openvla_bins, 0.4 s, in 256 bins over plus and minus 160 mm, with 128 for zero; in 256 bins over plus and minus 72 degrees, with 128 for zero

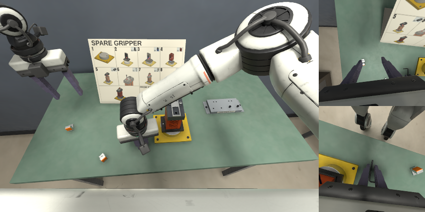R -70 164 554, 0 58 81, -97 19 -13, 18. L -352 -49 512, 0 58 82, 97 -20 14, 74. Base. Head 0 54. Camera 1358, 0 -58 -81

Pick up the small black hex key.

128 125 124 128 128 128 0 128 128 128 128 128 128 147 128 128 128 128 128
